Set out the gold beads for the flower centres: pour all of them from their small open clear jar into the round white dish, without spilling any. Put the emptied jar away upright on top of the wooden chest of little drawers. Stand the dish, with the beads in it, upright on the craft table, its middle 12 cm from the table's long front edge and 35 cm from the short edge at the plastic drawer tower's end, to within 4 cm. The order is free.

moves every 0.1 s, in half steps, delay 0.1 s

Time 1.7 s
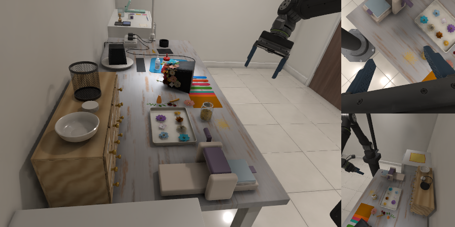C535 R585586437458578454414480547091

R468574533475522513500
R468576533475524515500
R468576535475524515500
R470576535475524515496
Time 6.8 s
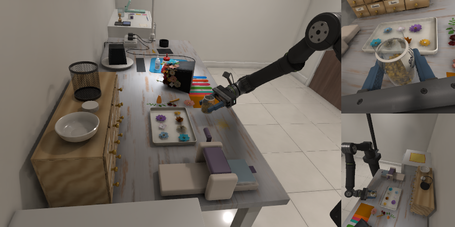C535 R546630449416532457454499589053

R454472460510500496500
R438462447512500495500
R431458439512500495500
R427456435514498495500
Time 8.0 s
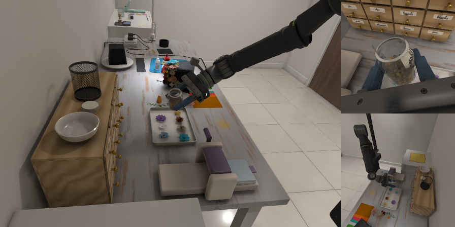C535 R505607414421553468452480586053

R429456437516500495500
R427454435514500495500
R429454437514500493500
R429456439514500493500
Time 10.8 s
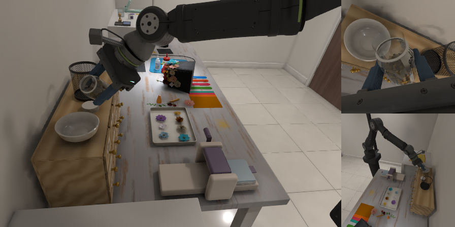C535 R456578372435576503445450567053

R500514506537500486500
R500516508539500484500
R498516506539500484500
R498518504539500486500
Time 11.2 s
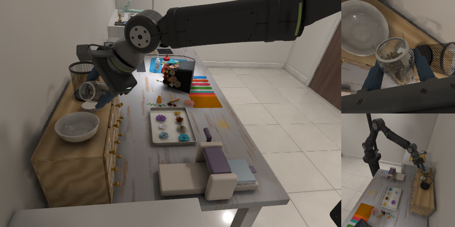C535 R456581374443579521439442554053

R498514502539500486500
R498508502537502486500
R498504502537502484500
R500498500537500484500
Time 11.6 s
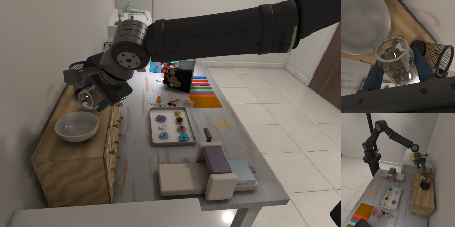C535 R456584374453576545432436536053

R500492498535500486500
R498492496531500487500
R498492498527500489500
R500492498522500491500
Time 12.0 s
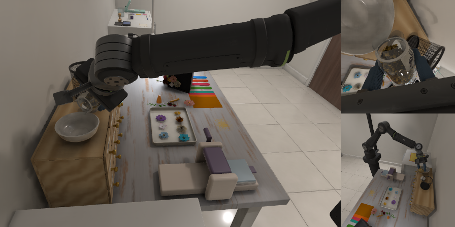C535 R455582374458569560426436522053

R500494498518500493500
R498492496514500495500
R498492496514500495500
R498494496514500495500
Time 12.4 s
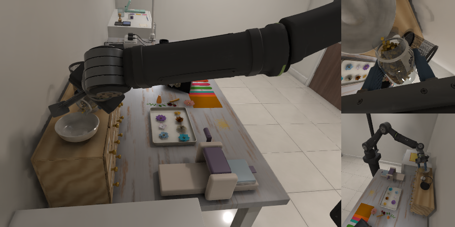C535 R455580373462562569423438513053

R498496496514500495500
R498494496514500495500
R498492496514502493500
R498492496514502493500
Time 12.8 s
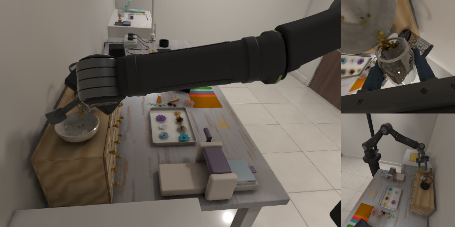C535 R455579373465556575420440507053

R498494496514500495500
R498494494514500495500
R498494494516500495500
R498494494516500495500
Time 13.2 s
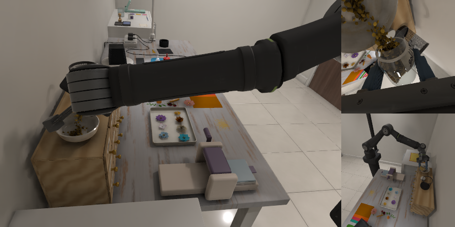C535 R454578372467549581418443501053

R498494494514500495500
R496494494514500495500
R498494494514500493500
R498494494514500495500
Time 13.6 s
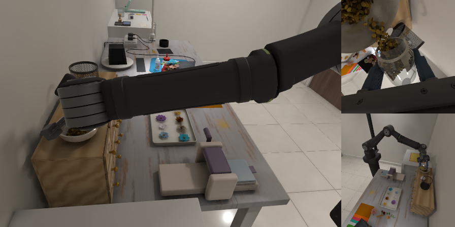C535 R454577371469542585416446496053

R496494494514500495500
R496494492516500493500
R496494492518500493500
R496492490518500493500
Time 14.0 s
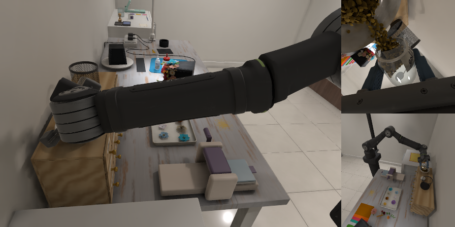C535 R454576369471534589413451490053

R496492492518500493500
R496492490520500491500
R495494488522500491500
R495494488520500491500
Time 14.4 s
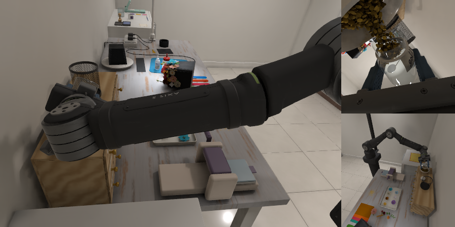C535 R453574367472523593410459484053

R496494490518500493500
R496494492516500495500
R496496494512500497500
R498498496508500496500
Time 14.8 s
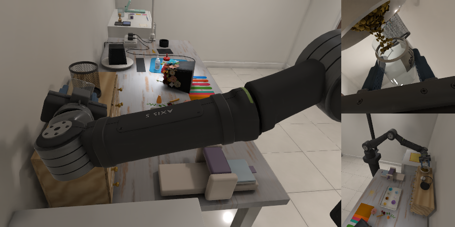C535 R452573365473513596409465479053

hold
hold
hold
hold
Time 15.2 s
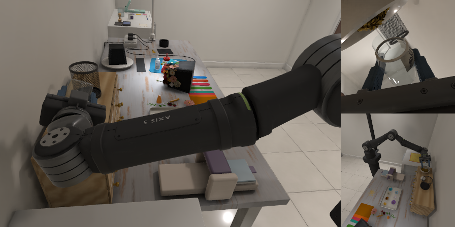C535 R452573365473510596408467478053

hold
hold
hold
hold
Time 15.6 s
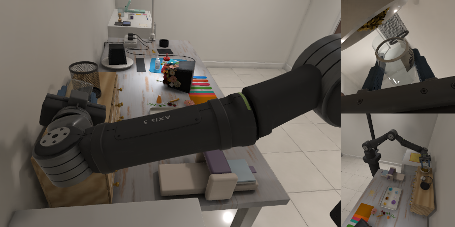C535 R452573365473511596408467478053

R500498504496502504500
R502498510492502506500
R505496520485502511500
R507494526479500515500
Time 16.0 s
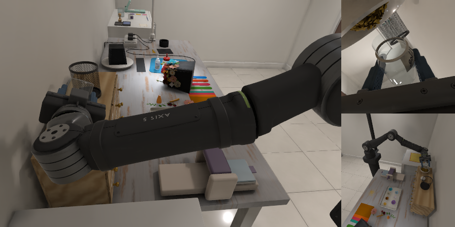C535 R452572367474515595410461481053

R506492534473502519500
R508492538471502523500
R508492540469502525500
R508488542469502525500
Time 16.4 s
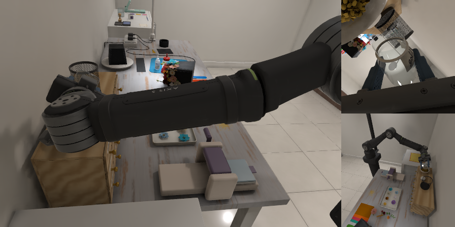C535 R453571373472527592416447490053

R506490538469502523500
R508490540469504523500
R508488538467504523500
R508490540469502525500
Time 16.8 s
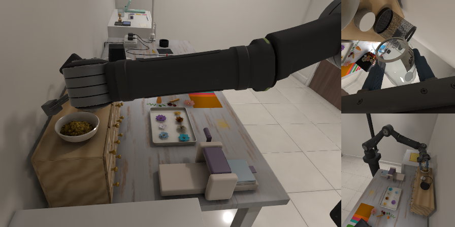C535 R455569382468542585426433505053

R506488538469502525500
R506488538469502523500
R506488538469502523500
R506486540469502525500
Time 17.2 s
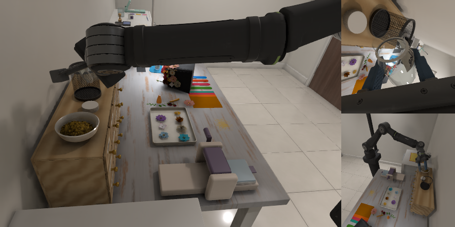C535 R456566390461554575439424523053

R504488538469502525500
R506486538469502523500
R506486536469502523500
R506486538469502525500
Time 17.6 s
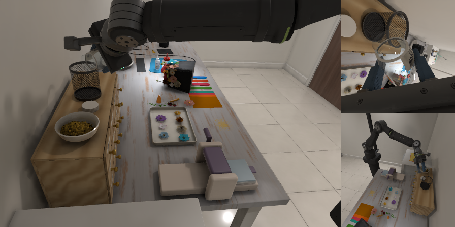C535 R457563398452562562453422541053

R506486538469502525500
R506486538469502525500
R504486536469502523500
R504484538469504525500
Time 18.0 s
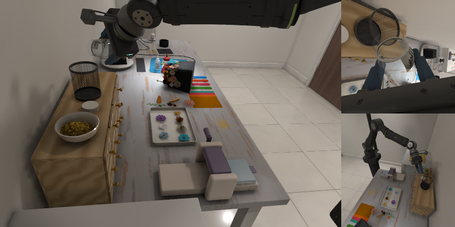C535 R459561405442565549467426559053

R504482538469504525500
R506484538469502525500
R506484538469502523500
R506484540469502525500
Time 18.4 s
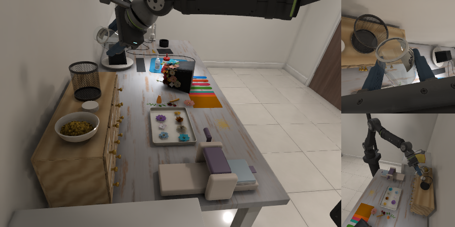C535 R460557413432564536481437575053

R504484536469502525500
R500488536469502525500
R490502536469502525500
R476520533469502525500
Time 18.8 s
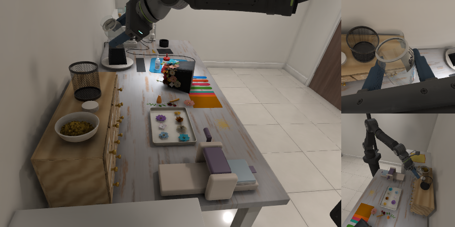C535 R460555422420557522493456590053

R459540528469502525500
R445558524469502525500
R437570521471502523500
R435574521471504525500
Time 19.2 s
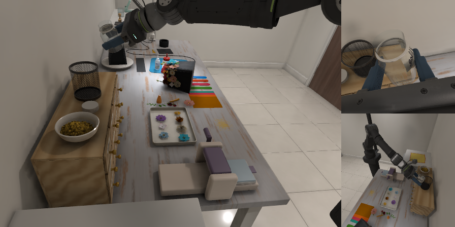C535 R451564427413548512500474597053

R435578521471504525500
R441574519473502523500
R451570516477502517500
R465562510483502513500
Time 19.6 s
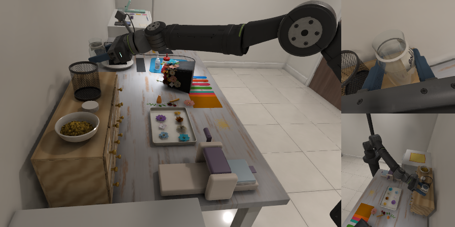C535 R438580432407535506504494600053

R480550505492500508500
R492536502498500504500
R498522500
R500512498
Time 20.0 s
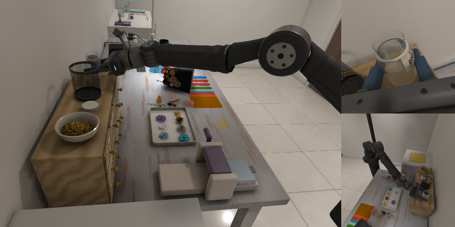C535 R434589433405531505505500600053

hold
R500502500
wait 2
R500502500500500500519
hold
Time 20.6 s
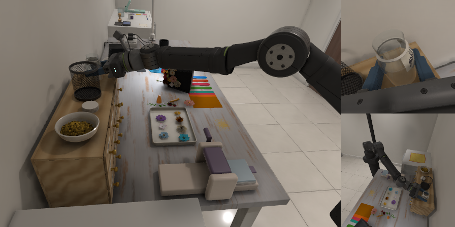C535 R435590433405531505505500600053

hold
hold
hold
hold
R504498500
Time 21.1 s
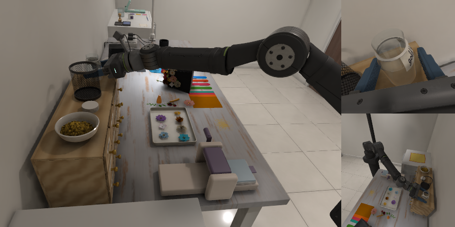C535 R435590433405531505505500600072

R514494499
R530488497500500500489
R550482492
R565476483502498498471
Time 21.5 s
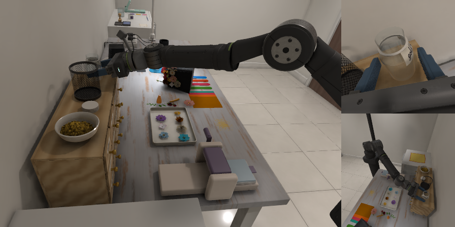C535 R442587431405531505505500600051

R576470467504496496500
R576466449504492492490
R577462431506490490490
R566468419511488488490
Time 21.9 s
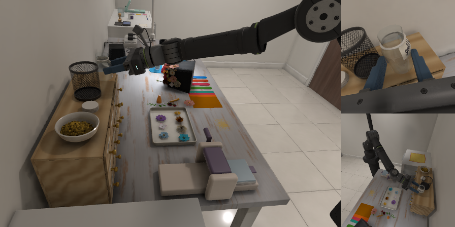C535 R456581422406534502501496600048

R552474406515486487500
R537484398517482483500
R519494391519478481500
R507504384521476479500
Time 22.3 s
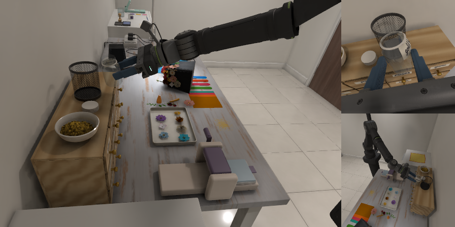C535 R465577402411545496488485598048

R499508382521476477500
R497508382521476477500
R495510380523474477500
R497510384523476477500
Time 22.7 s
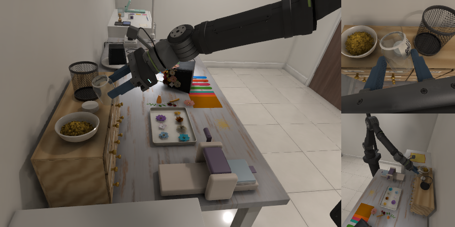C535 R464579377420559489468473591048

R497510382523476477500
R499510392521476479500
R499510400519478481500
R498506422515484485500
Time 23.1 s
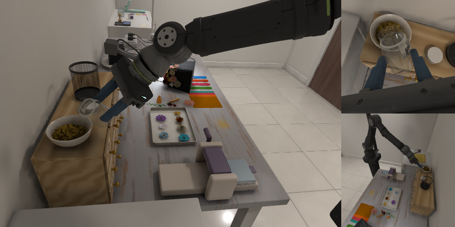C535 R464582352434574488448466578048

R498502446511488488500
R499502472
hold
R500500498
